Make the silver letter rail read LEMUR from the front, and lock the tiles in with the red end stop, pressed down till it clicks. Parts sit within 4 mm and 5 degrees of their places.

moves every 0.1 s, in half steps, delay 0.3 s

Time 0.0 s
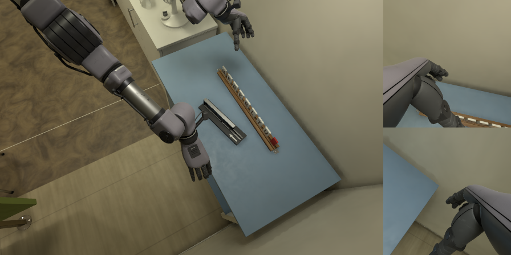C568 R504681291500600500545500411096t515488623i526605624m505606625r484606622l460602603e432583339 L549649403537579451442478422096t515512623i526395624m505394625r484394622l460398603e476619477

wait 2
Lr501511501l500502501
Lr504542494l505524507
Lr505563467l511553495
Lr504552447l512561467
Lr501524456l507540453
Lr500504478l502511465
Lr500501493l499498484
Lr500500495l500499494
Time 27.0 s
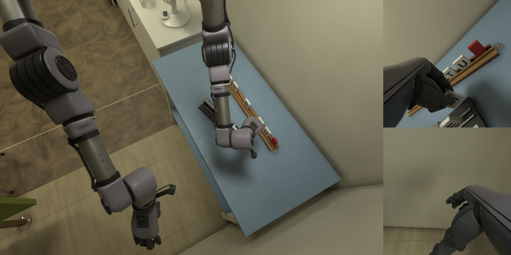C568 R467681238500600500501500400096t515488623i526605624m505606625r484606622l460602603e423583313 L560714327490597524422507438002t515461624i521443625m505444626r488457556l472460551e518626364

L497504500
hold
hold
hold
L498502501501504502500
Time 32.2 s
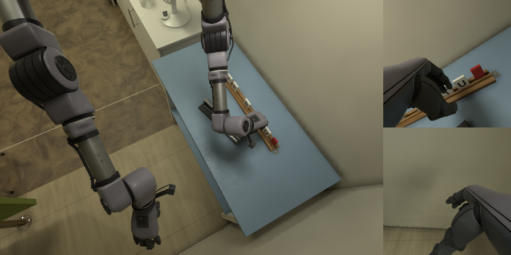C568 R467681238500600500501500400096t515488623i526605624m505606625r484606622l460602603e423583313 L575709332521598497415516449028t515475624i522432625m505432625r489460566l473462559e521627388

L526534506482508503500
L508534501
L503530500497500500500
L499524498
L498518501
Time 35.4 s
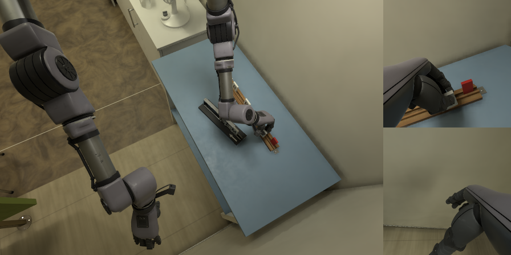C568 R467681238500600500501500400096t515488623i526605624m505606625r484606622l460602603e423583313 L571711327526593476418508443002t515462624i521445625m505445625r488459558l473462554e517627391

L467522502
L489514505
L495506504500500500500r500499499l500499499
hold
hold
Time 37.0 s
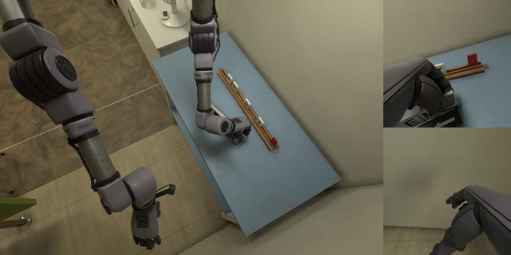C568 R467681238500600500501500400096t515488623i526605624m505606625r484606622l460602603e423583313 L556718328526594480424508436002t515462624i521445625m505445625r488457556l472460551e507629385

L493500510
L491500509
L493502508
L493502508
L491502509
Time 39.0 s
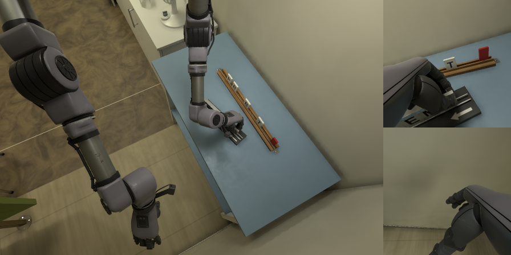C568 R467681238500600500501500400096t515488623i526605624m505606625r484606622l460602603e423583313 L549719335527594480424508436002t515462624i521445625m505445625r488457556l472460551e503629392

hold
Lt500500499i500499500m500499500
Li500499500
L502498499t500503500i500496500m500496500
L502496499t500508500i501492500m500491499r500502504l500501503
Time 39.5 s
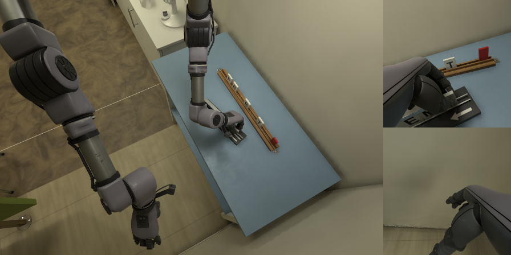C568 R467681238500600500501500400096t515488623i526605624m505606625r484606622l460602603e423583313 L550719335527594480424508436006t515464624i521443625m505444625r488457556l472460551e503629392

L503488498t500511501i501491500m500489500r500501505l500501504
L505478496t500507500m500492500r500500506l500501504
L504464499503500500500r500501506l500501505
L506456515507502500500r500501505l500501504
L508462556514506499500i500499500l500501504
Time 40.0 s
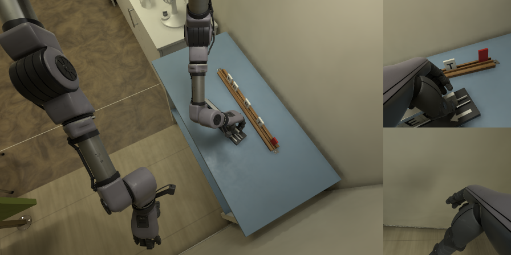C568 R467681238500600500501500400096t515488623i526605624m505606625r484606622l460602603e423583313 L550716334526594480424508436026t515474624i522434625m505433625r488459560l473461554e503628393

L511470593523508501500
L515484615529510506500t500500501r500500501
L517494619531510509500
L517502621532512514500
L514508618530512518500
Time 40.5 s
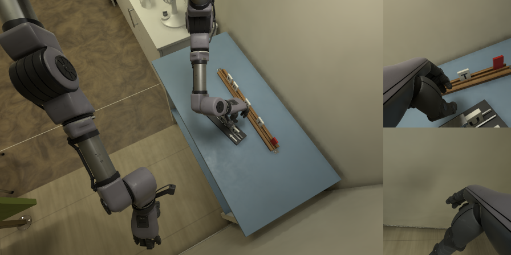C568 R467681238500600500501500400096t515488623i526605624m505606625r484606622l460602603e423583313 L553707352524597494420516443027t515474624i522432625m505432625r489460565l473462559e505625409

L513512619528510522500
L512516615524510527500
L507524599519508526500
L505530578512506523500
L500534544506504515500
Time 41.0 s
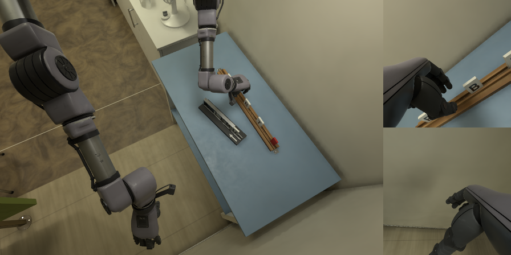C568 R467681238500600500501500400096t515488623i526605624m505606625r484606622l460602603e423583313 L556710389504598521411512457027t515474625i522432625m505432625r489460566l473462560e513616428

L500534517
L497530500
L497522500
L500512500
L500504500
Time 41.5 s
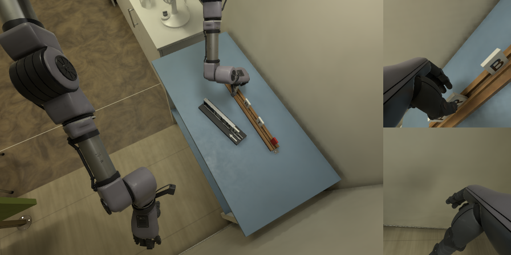C568 R467681238500600500501500400096t515488623i526605624m505606625r484606622l460602603e423583313 L556718397495597525409506460027t515474625i522432625m505432625r489460566l473462560e515614429

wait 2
Lt500497500i500501500m500501500
Lt500494500i500504500m500505500
hold
Lt500495500i500504500m500505500
Lt500495500i500505500m500505500
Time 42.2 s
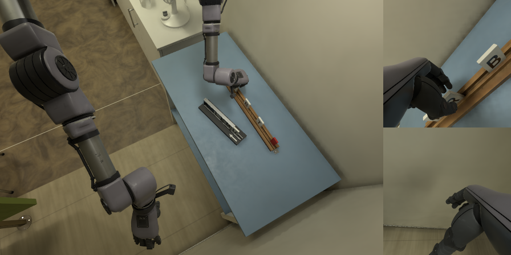C568 R467681238500600500501500400096t515488623i526605624m505606625r484606622l460602603e423583313 L555720397496597525409506460024t515472625i522433625m505433625r489460566l473462560e515615428

Lt500495500m500505500
Lt500495500i500505500m500505500
Lt500495500i500505500m500505500
Lt500495500i500505500m500505500
Lt500499500i500505500m500501500
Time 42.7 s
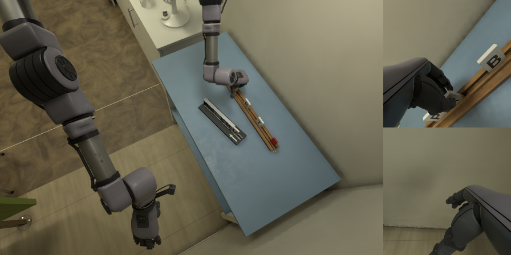C568 R467681238500600500501500400096t515488623i526605624m505606625r484606622l460602603e423583313 L555720397496597525409506460008t515464625i522440625m505441625r489460566l473462560e515615428

Lt501491497i500503499m500503498
Lt502479491i499508496m500508495r500500497l500500498
Lt504468484i499513493m500514492
Lt504468484i499516493m500515492r500500497l500500497
Lr500500497
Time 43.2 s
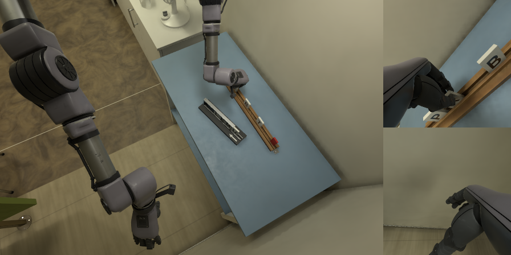C568 R467681238500600500501500400096t515488623i526605624m505606625r484606622l460602603e423583313 L556720397496597525409506460004t515462625i521443626m505443625r489460566l473462560e515615428

L500492500m500516492l500500498
L502484499r500500497l500500498
L503478500t505470485r500500497l500500498
L502476499
L500480490r500499497l500499498
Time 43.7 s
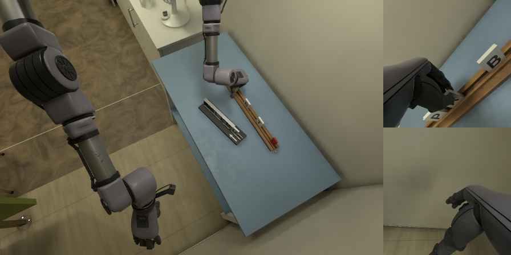C568 R467681238500600500501500400096t515488623i526605624m505606625r484606622l460602603e423583313 L555719397496597525409506460002t515460624i521443625m505443625r489460561l473462556e515614429

L501484474502498499500
L505486439506494498500
L509486407508492497500r500499499l500499498
L512492387506492498500
L514496386506492498500
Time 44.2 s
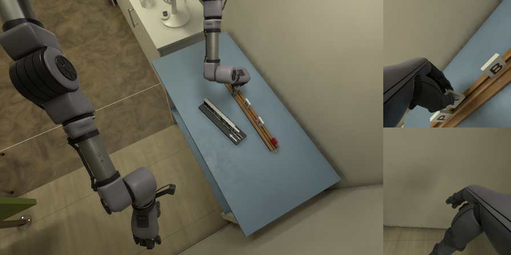C568 R467682238500600500501500400096t515488623i526605624m505606625r484606622l460602603e423583313 L556713394496597526409507459002t515460624i521443625m505444625r488459557l473461553e517615427

L517498384503490498500
L515500385500490497500
L515500388500490497500
L512498385499488498500
L511498386496488501500
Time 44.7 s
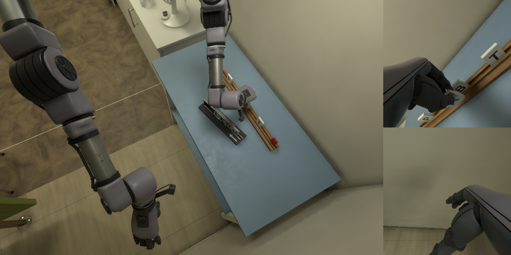C568 R467681238500600500501500400096t515488623i526605624m505606625r484606622l460602603e423583313 L560711363495595530413511451002t515460624i521443625m505444625r488458556l472461551e519626400

L506500392493488500500
L490504408492488503500
L477510428494490505500
L476514463497492502500
L483516490498496501500
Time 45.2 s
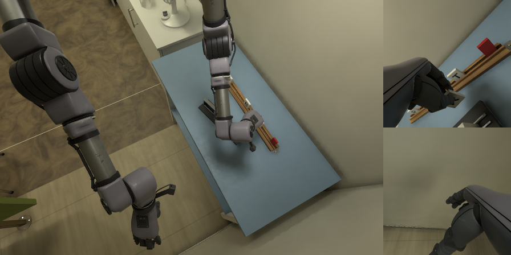C568 R467681238500600500501500400096t515488623i526605624m505606625r484606622l460602603e423583313 L562712333492596526420509441002t515460624i521443625m505444625r488458556l472461551e518626369

L491510501
hold
L500500500
hold
hold
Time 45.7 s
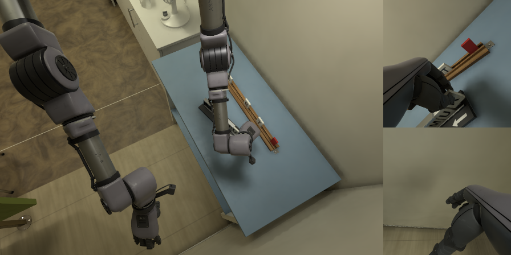C568 R467681238500600500501500400096t515488623i526605624m505606625r484606622l460602603e423583313 L557715325489597523422506437002t515460624i521443625m505444625r488458556l472461551e516625362

hold
L500502500500502500500
L499506498502506499500
L496510498504508499500
L496512501
L498512504
L496510505
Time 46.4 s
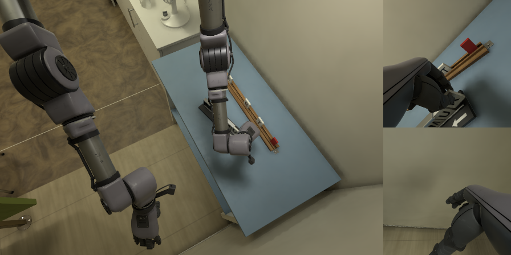C568 R467681238500600500501500400096t515488623i526605624m505606625r484606622l460602603e423583313 L557716326490597524420507440002t515460624i521443625m505444625r488458556l472461551e515625361

L494506505
L493504508
L494502509
L493502508
L491502509
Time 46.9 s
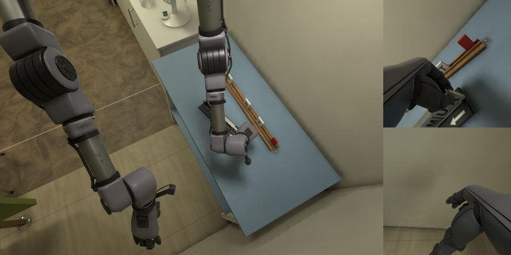C568 R467681238500600500501500400096t515488623i526605624m505606625r484606622l460602603e423583313 L556718327491596525420508441002t515460624i521443625m505444625r488458556l472461551e514625361

L490502510
L493500510
L493500508i499517492m500516491r500499499l500499499
L491502509
L491504509
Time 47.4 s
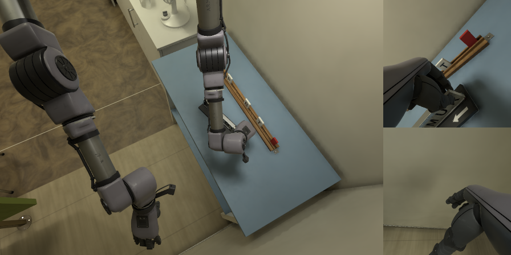C568 R467681238500600500501500400096t515488623i526605624m505606625r484606622l460602603e423583313 L554719329491596525420508441002t515460624i521443625m505444625r488458556l472461551e513626364

L494502509
L493502510
L490502510
L491502509
L493502510
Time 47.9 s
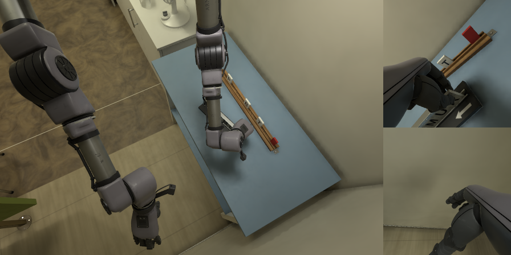C568 R467681238500600500501500400096t515488623i526605624m505606625r484606622l460602603e423583313 L552719331491596525420508441002t515460624i521443625m505444625r488457555l472460550e512627367

L491502511
L490502510
L493502508
hold
hold
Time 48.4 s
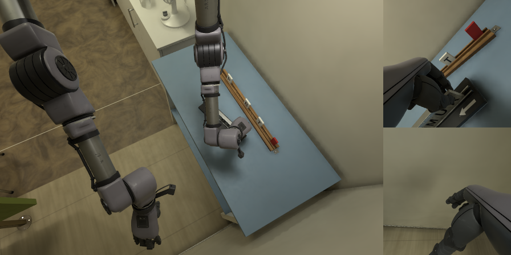C568 R467681238500600500501500400096t515488623i526605624m505606625r484606622l460602603e423583313 L550719334491596525420508441002t515460624i521443625m505444625r488457555l472460550e511628370

hold
Lt504479491i499512495m500511494
L499502498t501494498i500504499m500503499
Lt500501500i500499500m500499500
hold
L500502500i500499500m500499500
Lt500501500i500499500m500499500
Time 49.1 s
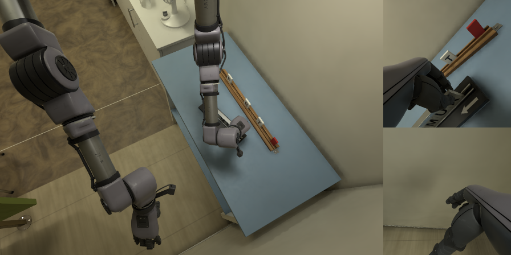C568 R467681238500600500501500400096t515488623i526605624m505606625r484606622l460602603e423583313 L550719334491596525420508441003t515461624i521442625m505443625r488457555l472460550e511628370

L502500499t500503500i500497500m500497500
L500498497t500509500i501492500m500493500r500502503l500501503
L504488495t500512500i501490500m500490500r500501505l500501504
L505478494t500509500i501493500m500493500r500501505l500501505
L513466488499500496500r500501506l500501505
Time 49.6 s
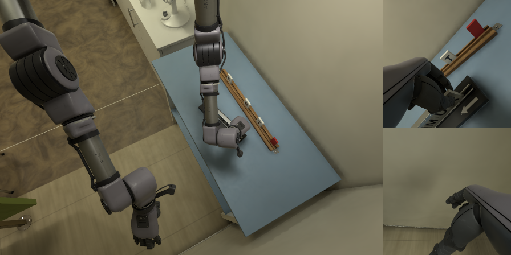C568 R467681238500600500501500400096t515488623i526605624m505606625r484606622l460602603e423583313 L550719334491596525420508441009t515464624i522439625m505440625r488457555l472460550e511628370

L523460481497504492500i500501500r500501505l500501504
L550462476489508481500r500501505l500501503
L580470477482512471500r500501503l500501502
L594482479475516469500
L600492481468518469500
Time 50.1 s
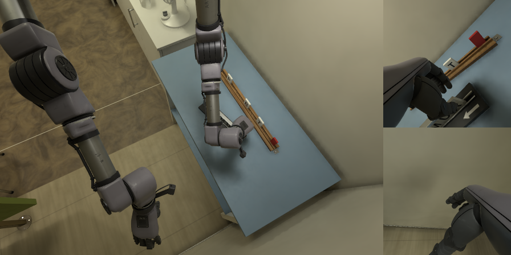C568 R467681238500600500501500400096t515488623i526605624m505606625r484606622l460602603e423583313 L554711330496597523419510442028t515474624i522432625m505432625r489459564l473462558e514628374

L600500484461518477500
L597504487459516485500
L583512489465514493500
L569522489469514498500
L540528493478510501500
